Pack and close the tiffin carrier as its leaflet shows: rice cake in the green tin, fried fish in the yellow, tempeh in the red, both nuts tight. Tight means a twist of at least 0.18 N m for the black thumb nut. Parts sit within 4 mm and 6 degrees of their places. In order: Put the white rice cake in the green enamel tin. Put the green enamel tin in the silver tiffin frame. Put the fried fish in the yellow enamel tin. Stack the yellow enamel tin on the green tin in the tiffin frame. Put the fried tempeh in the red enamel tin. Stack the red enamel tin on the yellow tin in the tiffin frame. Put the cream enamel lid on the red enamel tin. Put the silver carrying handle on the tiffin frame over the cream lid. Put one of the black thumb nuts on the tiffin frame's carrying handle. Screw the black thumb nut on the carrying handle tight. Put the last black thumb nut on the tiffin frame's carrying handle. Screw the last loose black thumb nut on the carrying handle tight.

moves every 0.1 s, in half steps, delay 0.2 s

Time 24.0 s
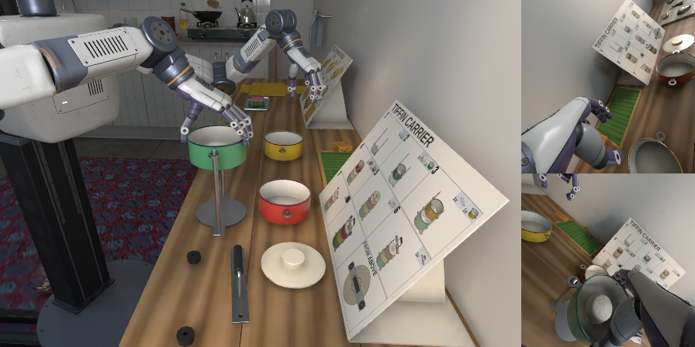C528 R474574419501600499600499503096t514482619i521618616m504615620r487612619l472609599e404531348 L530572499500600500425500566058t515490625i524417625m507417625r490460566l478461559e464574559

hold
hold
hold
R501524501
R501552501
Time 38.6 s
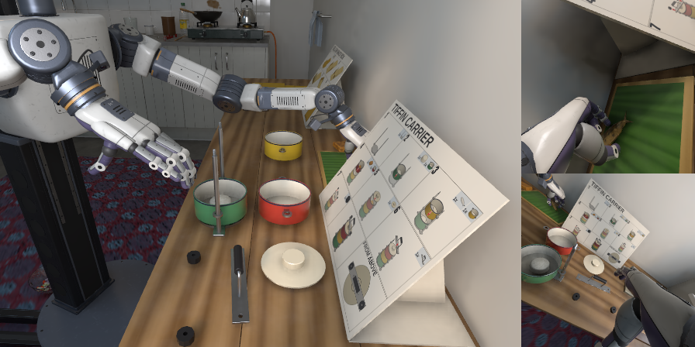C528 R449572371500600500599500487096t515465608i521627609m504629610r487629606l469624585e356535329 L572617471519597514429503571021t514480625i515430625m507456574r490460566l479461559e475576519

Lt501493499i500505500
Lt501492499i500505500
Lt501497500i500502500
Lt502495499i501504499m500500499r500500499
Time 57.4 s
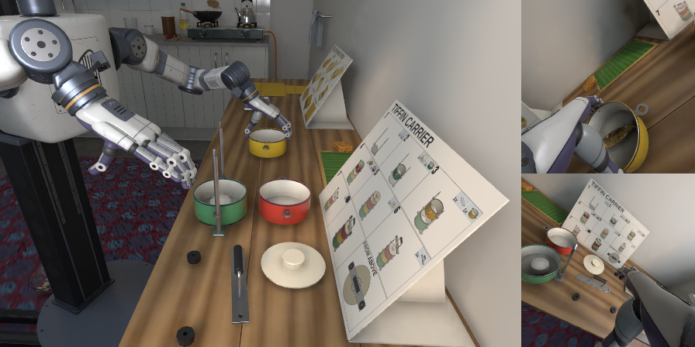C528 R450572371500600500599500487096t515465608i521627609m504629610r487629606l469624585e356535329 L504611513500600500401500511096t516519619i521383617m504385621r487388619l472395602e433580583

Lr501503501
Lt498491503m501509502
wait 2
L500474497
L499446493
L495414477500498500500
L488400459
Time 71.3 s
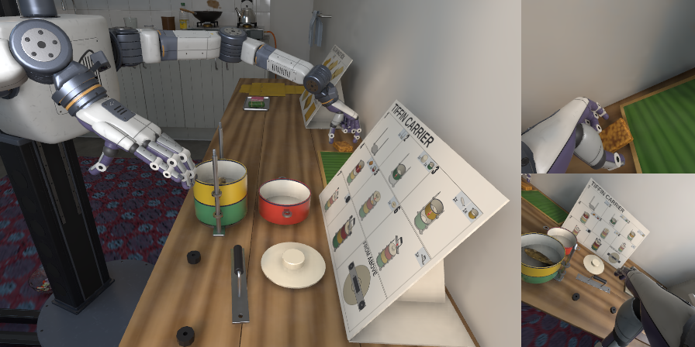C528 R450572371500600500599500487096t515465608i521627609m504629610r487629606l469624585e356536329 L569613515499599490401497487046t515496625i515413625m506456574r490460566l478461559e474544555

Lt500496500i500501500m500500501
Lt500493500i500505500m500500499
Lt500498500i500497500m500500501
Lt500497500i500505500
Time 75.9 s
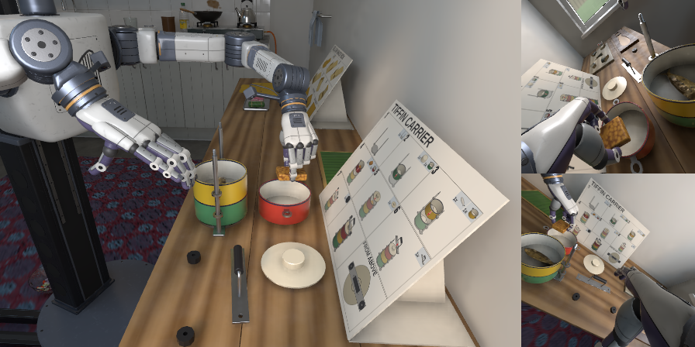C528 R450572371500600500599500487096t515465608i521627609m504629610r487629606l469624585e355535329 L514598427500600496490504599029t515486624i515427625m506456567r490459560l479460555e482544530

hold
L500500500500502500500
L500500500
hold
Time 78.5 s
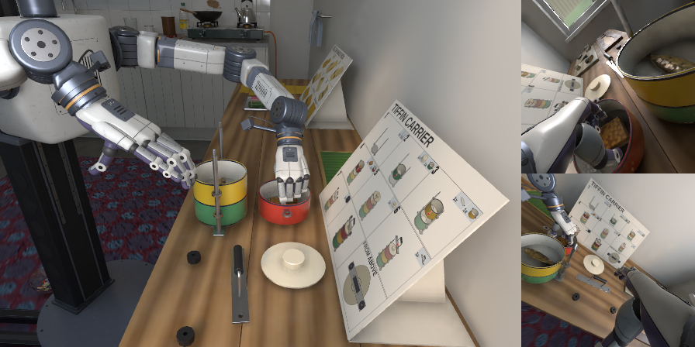C528 R450572371500600500599500487096t515465608i521627609m504629610r487629606l469624585e356535329 L511616422500600495499505600033t515488624i515424626m506456567r490459560l478460554e482553522

Lm500500505r500502503
Lm500500503r500501503l500500502
Lt500499500m500500502
L500494500l500500502
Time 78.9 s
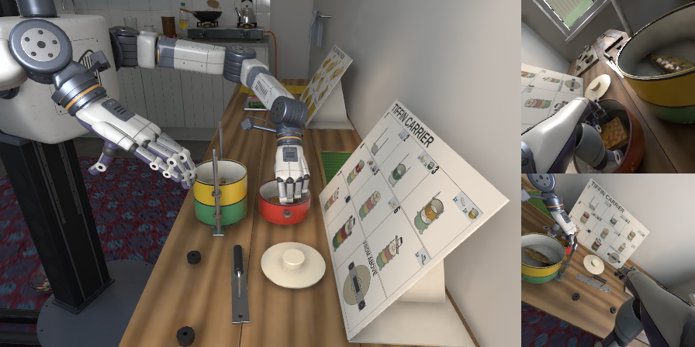C528 R450572371500600500599500487096t515465608i521627609m504629610r487629606l469624585e356535329 L511616422500600495499505600038t515490624i515417626m506457573r490461563l478460556e482553522

L500470500r500499501
L500444500500498500500r500499501l501501502
L499426501500494500500
L497430503501486501500r500500501
L499452501503474500500e501452513
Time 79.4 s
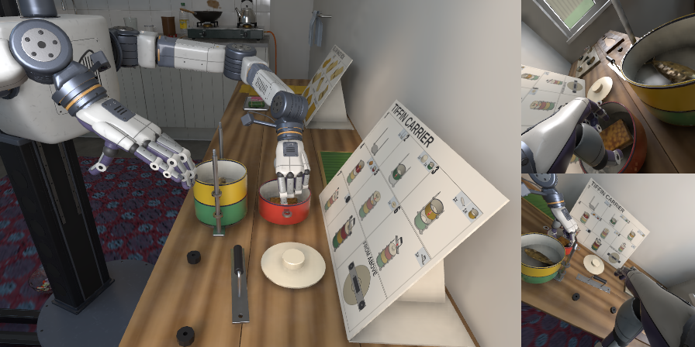C528 R450572371500600500599500487096t515465608i521627609m504629610r487629606l469624585e356535329 L511613422500600495499505600038t515490624i515417626m506457574r490460565l478460558e482551523

L500476500503464500500e501456507
L500492500503460500500e500460506
L499498501501458501500
L500498503501456501500
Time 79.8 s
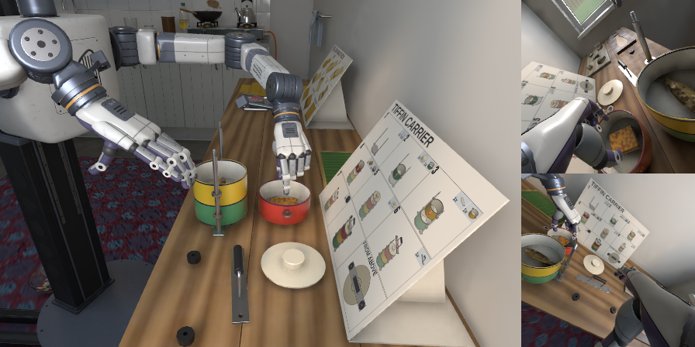C528 R450572371500600500599500487096t515465608i521627609m504629610r487629606l469624585e355535329 L511602422500600496484504599038t515490624i515417626m506457574r490460566l479461560e482543525

L500496503503456500500
L500494503503456500500
L501496501503456500500
L501496501503456503500
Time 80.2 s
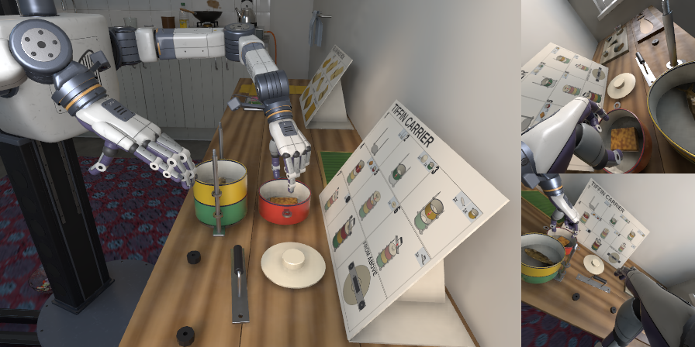C528 R450572371500600500599500487096t515465608i521627609m504629610r487629606l469624585e355535329 L511601423500600497461503592038t515490624i515417626m506457574r490460566l479461560e482537525

L501496501503458503500e500484483
L500496500501462501500
L500496500501470501500
L500498500501480501500
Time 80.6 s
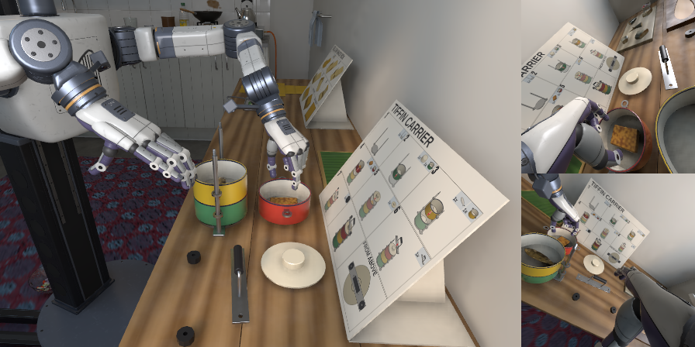C528 R450572371500600500599500487096t515465608i521627609m504629610r487629606l469624585e355535329 L511600423500600499437501577038t515490624i515417626m506457574r490460566l479461560e482535523

hold
L500500500
hold
hold
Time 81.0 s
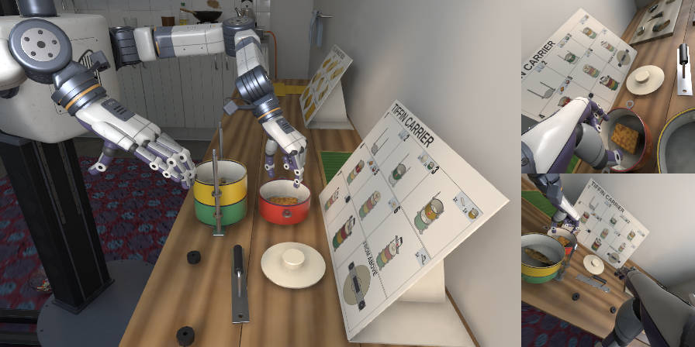C528 R450572371500600500599500487096t515465608i521627609m504629610r487629606l469624585e355535329 L511600423499600500424500565038t515490624i515417626m506457574r490460566l479461560e482534521

Lt500501500i500497499m500500501
Lt500512500i501485497m499496512r499500506l500501501
Lt500528496i503473494m498473535r498492526l500500517
Lt500539487i505466488m498436537r496456547l497481540
Lt499531485i505471486m499423518r495418532l492439538
Lt499518487i503481488m500446499r499427511l488418506
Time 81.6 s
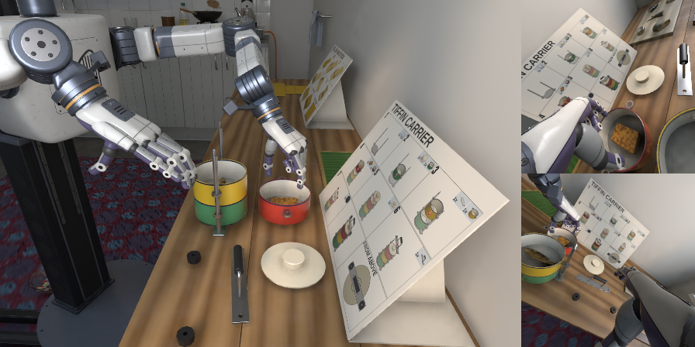C528 R450572371500600500599500487096t515465608i521627609m504629610r487629606l469624585e355535329 L511600423499600500424499565062t515503624i516401623m505450592r489460577l479462565e482534521

Lt501507493r501455490l493441486
Lt501503496m500491496r502483491l500476484
Ll501492491
L500512500t500499500i500501501m500498499r500498499l501496495
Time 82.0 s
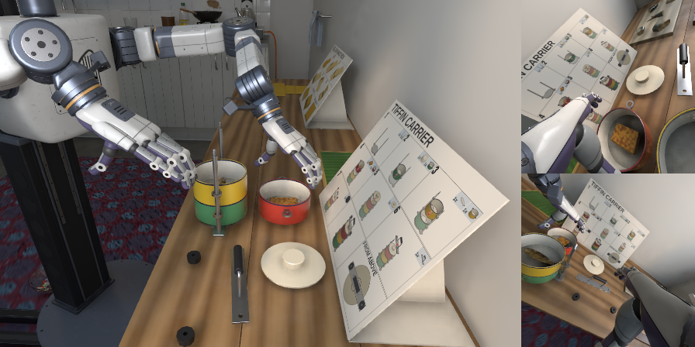C528 R450572371500600500599500487096t515465608i521627609m504629610r487629606l469624585e355535329 L511600423499600500424499565096t514535608i521371608m504375611r487377609l468383593e482534521

L500534500t500499501m500500501r500500501
L499552499
L500558500
L501544499
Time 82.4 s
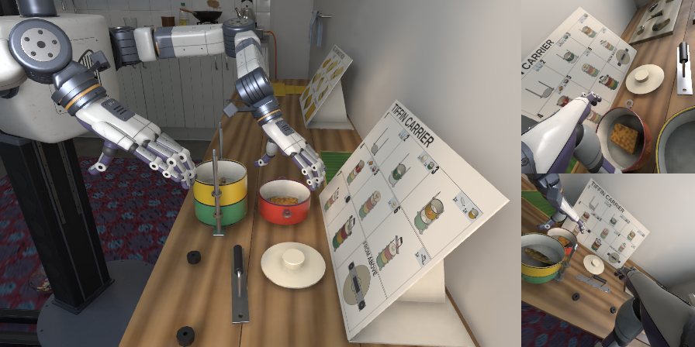C528 R450572371500600500599500487096t515465608i521627609m504629610r487629606l469624585e355535329 L511602423499600500424500565096t515535607i521371608m504371609r488370605l470376584e483535521

L501524501
hold
L500500500
hold
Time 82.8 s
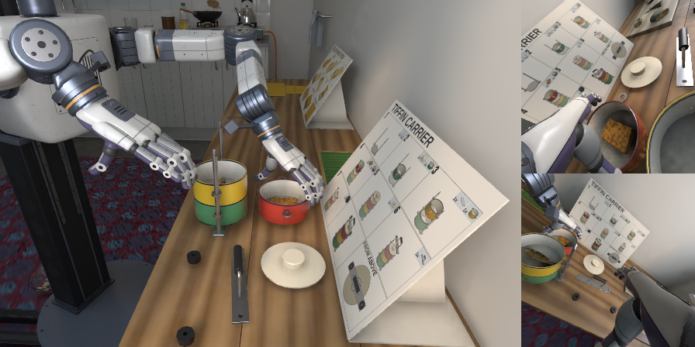C528 R450572371500600500599500487096t515465608i521627609m504629610r487629606l469624585e355535329 L511611423499600500424499565096t515535608i521372608m504371610r488370606l470376584e483540519

Lt500497503i500505504m500506504r500505504l501503504
Lt500496504
Lt500496504i500505504m500505504r500505504l501503504
Lt500497503i500504504m500504504r500505504l501504505
L500502500t500497502i500504503m500504503r500505504l501505505
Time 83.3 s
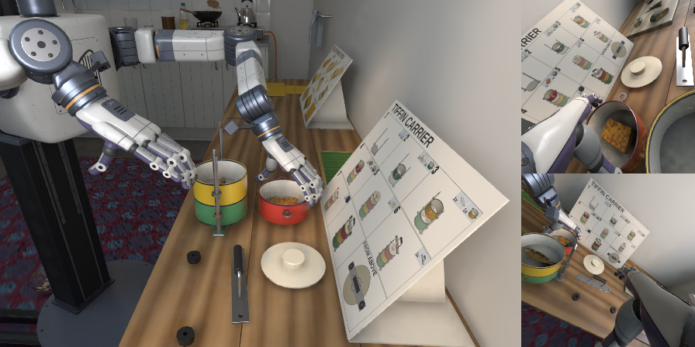C528 R450572371500600500599500487096t515465608i521627609m504629610r487629606l469624585e355535329 L511611423499600500424499565096t515532610i521375611m504376613r488374609l470378587e483540519

Lt500497502i500505504m500505504r500505504l501505505
Li500502501m500505503r500505504l500505505
Lt500497501i500501500m500505503r500505504l500505504
L499500501t500497502m500505503r500506504l500505504
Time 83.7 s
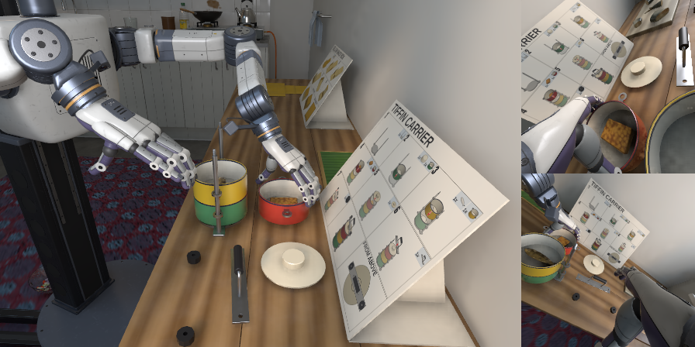C528 R450572371500600500599500487096t515465608i521627609m504629610r487629606l469624585e355535329 L511611423499600500424500565096t515528614i521379615m504381617r488380614l472385594e483540519

Lt500496503i500499500m500499500r500506504l500504503
Lt500495503m500499499r500507503l500504503
Lt500495503i500499500r500507503l500507505
Lt500496503r500502501
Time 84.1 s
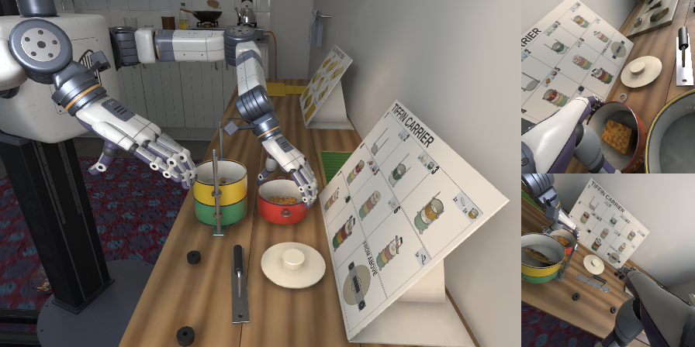C528 R450572371500600500599500487096t515465608i521627609m504629610r487629606l469624585e355535329 L511611423499600500424499565096t515524616i521380615m504384620r488387619l472391599e483540520

Lt500497501i500504502m500502501r500498498l500496497
Lt500491503i500507503m500504501
Lt500486504i500509504m500505502
Li500507503r500501500
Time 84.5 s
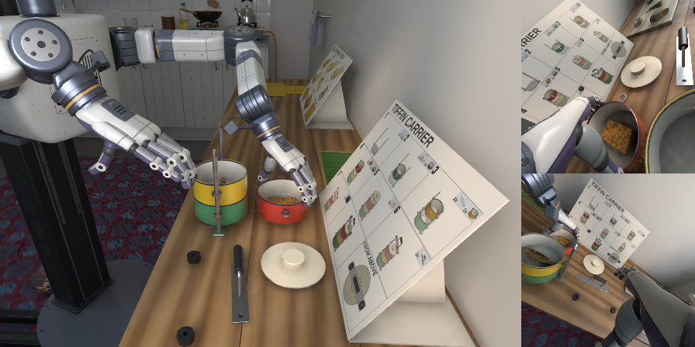C528 R450572371500600500599500487096t515465608i521627609m504629610r487629606l469624585e355535329 L511611423499600500424499565096t515522619i521380616m504384619r488389620l472396602e483540520

Lt500486504i500508504m500506502r500501500l500502501
hold
Lr500499500l500501501
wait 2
L500476500e500480500
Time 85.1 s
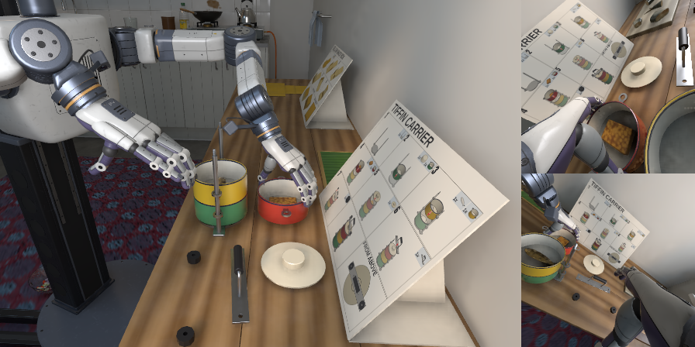C528 R450572371500600500599500487096t515465608i521627609m504629610r487629606l469624585e355535329 L511611423500600500424500565096t515519619i521382617m504385620r488388618l472392600e483540520

Re500502500 L501446501e499464504
L504410501e497448508
L501392501e494446511
L500376497e493440510
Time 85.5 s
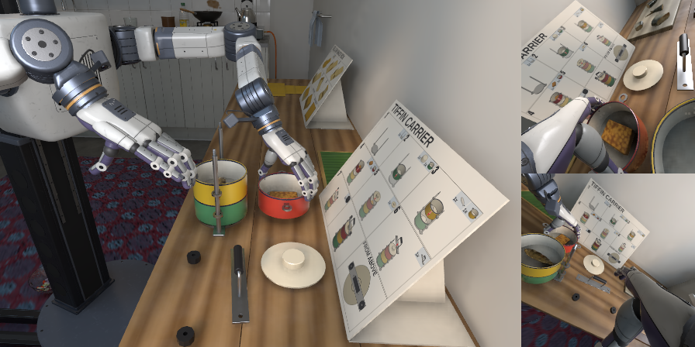C528 R450573371500600500599500487096t515465608i521627609m504629610r487629606l469624585e355534329 L512605423499600500424500565096t515518619i521382617m504385620r488388618l472392600e483537520

L490380496e491442506
L463392494500498500500e490446504
L434408492e489448503
L411422492e489450500
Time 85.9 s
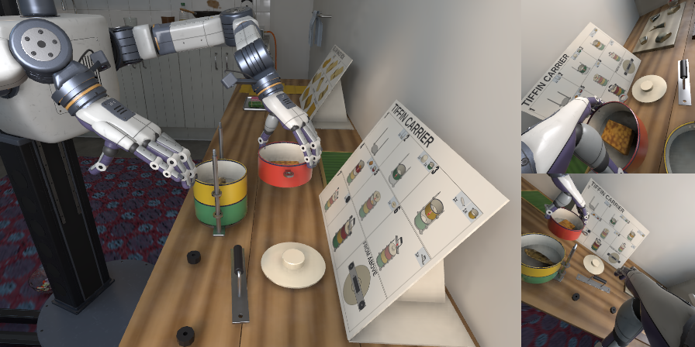C528 R450572371500600500599500487096t515465608i521627609m504629610r487629606l469624585e355535329 L511583423499600500424500565096t515518619i521382617m504385620r488388618l472392600e482527522

L401428491i498508503m501506502r500501501e489450494
L397436489500498500500e487452487
L395444491e486456480
L400462489r500502501e487462476
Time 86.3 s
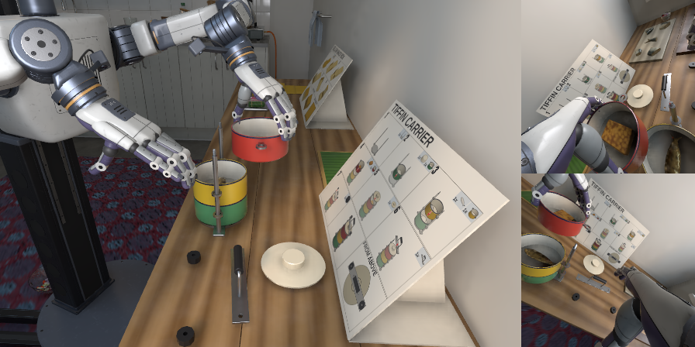C528 R450572371500600500599500487096t515465608i521627609m504629610r487629606l469624585e355535329 L494568422500600500423500564096t515518619i521383617m504385621r488388619l472392600e479517522

L411482489
L441514494
L472536497
L494536500501498501500
